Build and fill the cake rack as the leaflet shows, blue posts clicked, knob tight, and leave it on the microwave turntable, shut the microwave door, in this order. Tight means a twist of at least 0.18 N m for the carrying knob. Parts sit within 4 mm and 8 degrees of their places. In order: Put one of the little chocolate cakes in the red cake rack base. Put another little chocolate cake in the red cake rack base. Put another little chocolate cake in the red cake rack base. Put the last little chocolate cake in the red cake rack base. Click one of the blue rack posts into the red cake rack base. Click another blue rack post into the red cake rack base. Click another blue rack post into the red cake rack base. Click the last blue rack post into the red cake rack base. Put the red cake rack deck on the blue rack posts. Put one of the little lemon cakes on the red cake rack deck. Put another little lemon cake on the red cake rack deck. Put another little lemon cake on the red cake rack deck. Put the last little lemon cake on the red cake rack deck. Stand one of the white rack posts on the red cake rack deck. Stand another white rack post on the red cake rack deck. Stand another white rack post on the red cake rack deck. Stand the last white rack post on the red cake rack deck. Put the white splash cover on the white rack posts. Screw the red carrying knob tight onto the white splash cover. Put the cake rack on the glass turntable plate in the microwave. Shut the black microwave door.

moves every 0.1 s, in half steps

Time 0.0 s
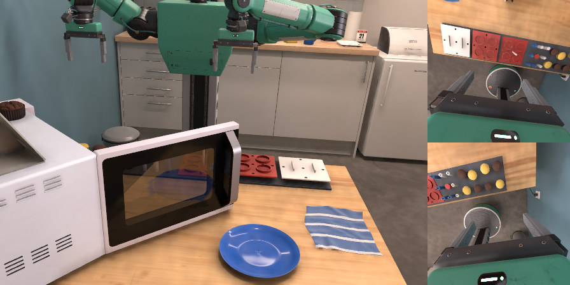C523 R388575591500600500400500510110e341495668 L518572559500600501400500509110e601535596

R500498502 L502498502
B502504500
B508515500
B515530500
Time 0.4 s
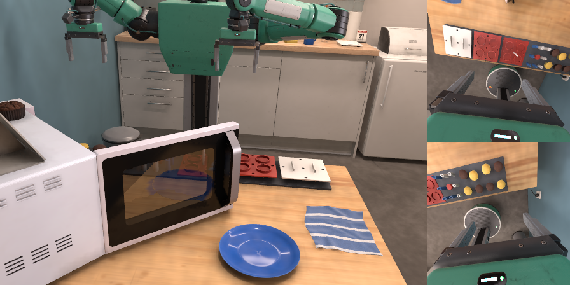C523 R391575589501600499400501510110e343495666 L520571558501600500400501509110e604535594

B521542500
B524548500
B524547500
L494496506 B521542500
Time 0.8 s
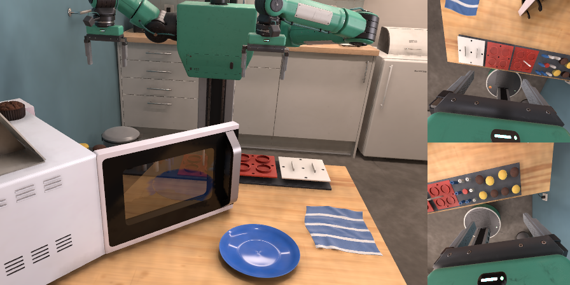C523 R412575576500600500400500509110e362495655 L541572545500600501400500509110e622535583

B516531500
B509517500
hold
hold
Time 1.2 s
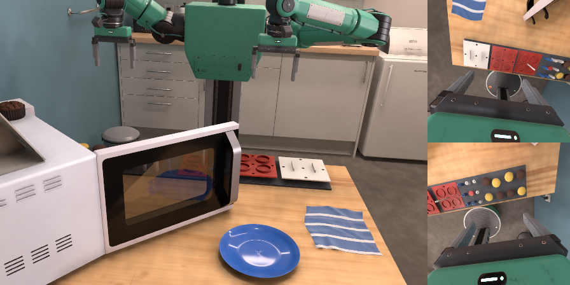C523 R417575573500600500400500510110e370495650 L546572541500600501400500509110e630535578

hold
hold
hold
hold
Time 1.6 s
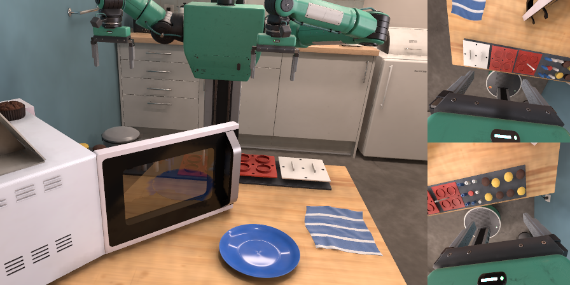C523 R417575573500600500400500510110e370495650 L546572541500600501400500509110e630535578

hold
R500498504
hold
hold
R500498502
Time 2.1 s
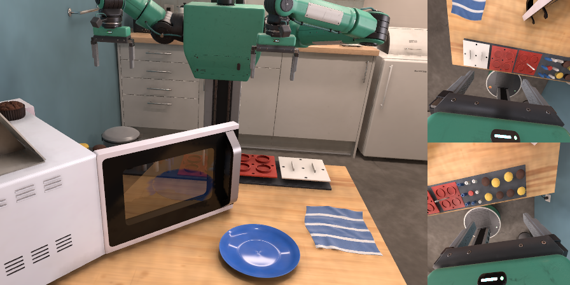C523 R417575573500600500400500510110e370495650 L546572541500600501400500509110e630535578

R496498502500502500500
R488498504498506500500
R480498505498512500500
R472496505498516498500
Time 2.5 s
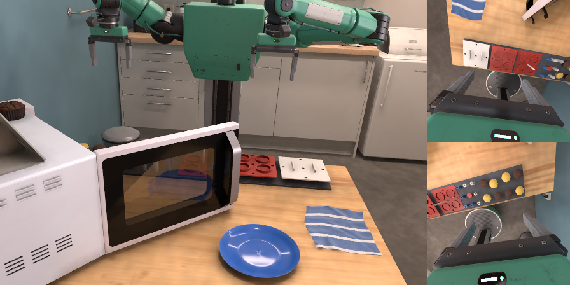C523 R413575573500600499401500516110e368496652 L546572542500600501400500509110e630535578

R464496507496520498500e489508524
R458500510496524498500e487510530
R452500512496526498500e485516533
R446504512496530496500e481524537
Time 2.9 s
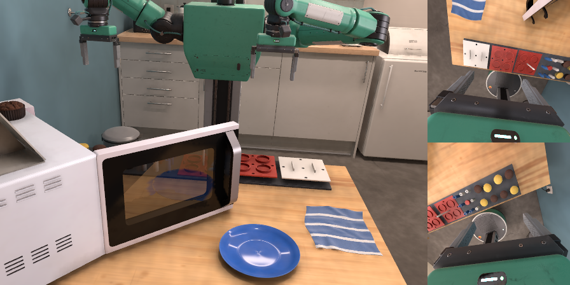C523 R404575575502600495406503533110e365499659 L546572542500600501400500509110e630535578

R444506514496534494500e479528539
R443512516496536494500e477534541
R443516518498538492500e475540541
R445524520498540490500
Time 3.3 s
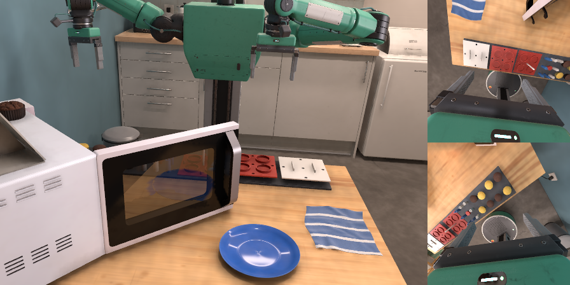C523 R391578578507599492419510557110e360507669 L546572542500600501400500509110e630535578

R449530520498540490500
R455536520500540488500e477558533
R463544517501540486500e477566529
R473552515503540486500e477574523
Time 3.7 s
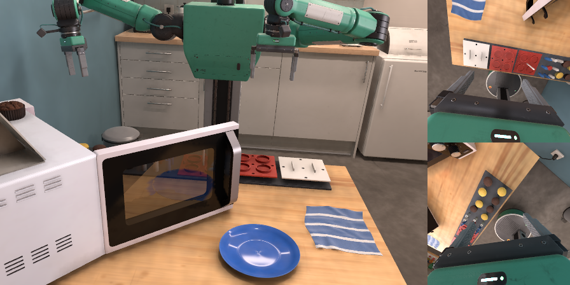C523 R382587582514598489441517579110e355520678 L546572542500600501400500509110e630535578

R482556511503538484500e479580515
R492560504505536484500e480582505
R504564498507534484500e484584491
R518568491509532484500e485590481
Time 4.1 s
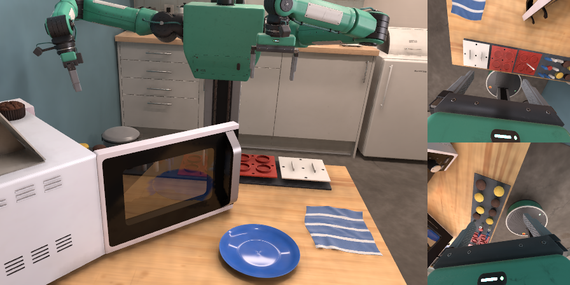C523 R381601582523597488466519592110e351536680 L546572542501600501400500509110e630535578

R529566485509528486500e487592472
R541564481509524486500
R551560474510522488500e496580454
R557556470512518492500e500578442
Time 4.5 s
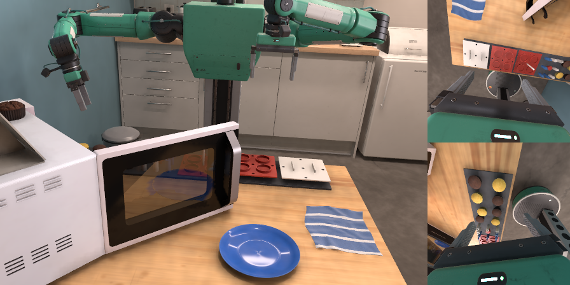C523 R390615577531595491485515598110e349554673 L546571542501600501400500509110e630535578

R563550466512516494500e504564434
R569542464512514496500e507550428
R571536463512512498500e511538422
R571532463510508502500e515530417
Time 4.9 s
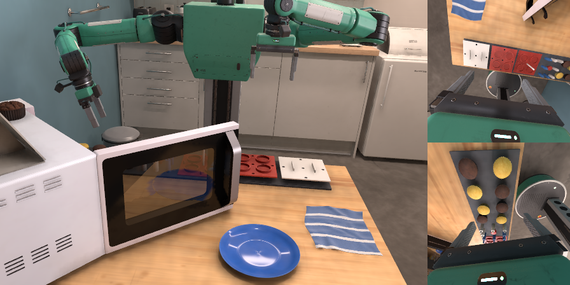C523 R404625568533594497495505600110e350565659 L546572541501600501400501509110e630535578

R569526464508508506500e517522419
R565520466508506508500e519510419
R559514468506506510500e521502421
R553510470506506512500e523496423
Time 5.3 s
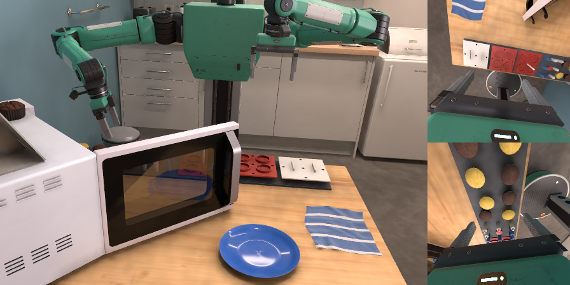C523 R417629560527596501500499600110e354567642 L546572541501600501400501509110e630535578

R547506472504506514500e525486425
R541502475503504516500e526482431
R535500477501504516500e526480437
R529498479501504516500e524480445
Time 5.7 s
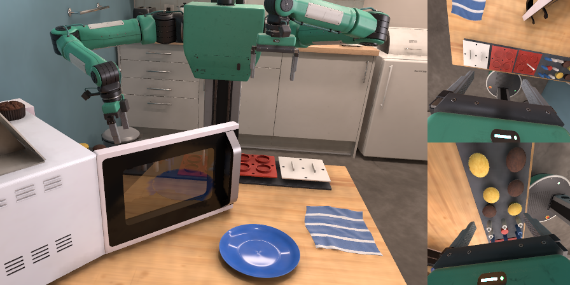C523 R425630554516599502503497600110e359563628 L546572541501600501400500509110e630535578

R521496479499504516500e522474451
R517494481499504514500e520472457
R513494484498504512500e521476461
R509494486498504512500e519480467
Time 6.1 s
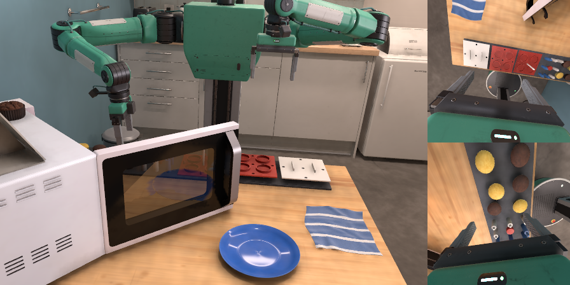C523 R428630550506600502506498600110e363558619 L546572541501600501400500509110e630535578

R508494490498504510500e517478471
R506494492498502508500e513480478
R504494494498502506500
R502494498498500504500
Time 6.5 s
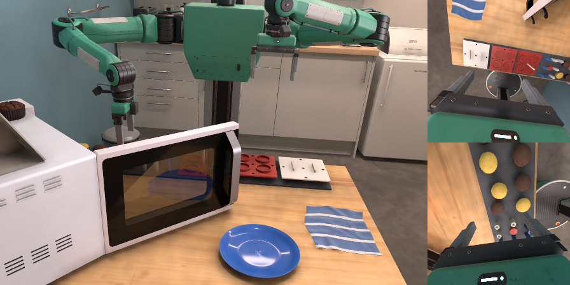C523 R429629548501600500509500600110e366554614 L546572541500600501400500509110e630535578

R500496500498500502500
hold
hold
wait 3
R502498504
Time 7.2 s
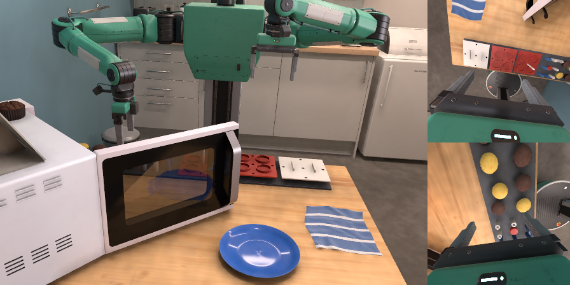C523 R429629548500600500508500600110e366554614 L546572541500600501400500509110e630535578

hold
hold
R502500502500500500460
R502510502500500500460
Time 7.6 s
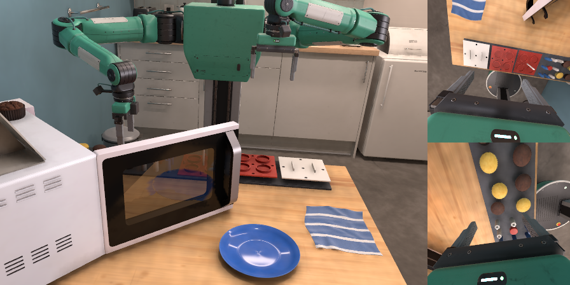C523 R429629548500600500508500600094e366554614 L546572542500600501400500509110e630535578

R502528502500500500460
R500552502500500500479
R500568502
R500560502500500502500
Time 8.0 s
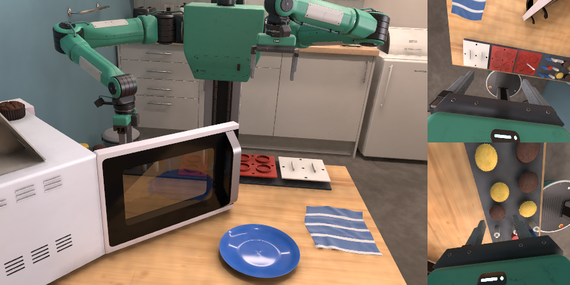C523 R429641548500600500508500600062e367559613 L546572541500600501400500509110e630535578

R500538502e510510488
R502516502
R502504502
hold
hold
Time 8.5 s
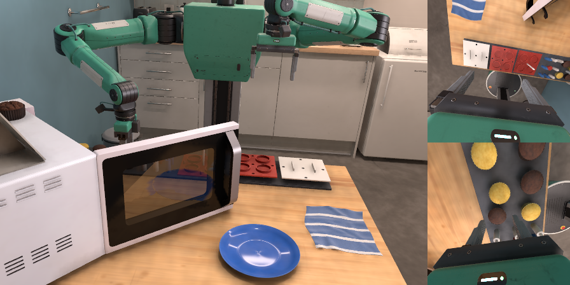C523 R429645548499600500508500600062e368560612 L546572542500600501400500509110e630535578

hold
R500508498
R498518496500500498500
R500528498
R500532500
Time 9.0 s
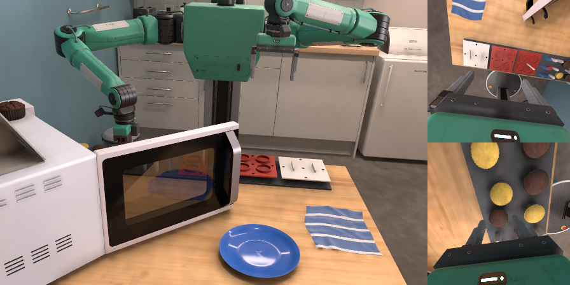C523 R429648548500600500508499600062e368562611 L546572541500600501400500509110e630535578

R500530500
R500522502
R500510502
R500502502
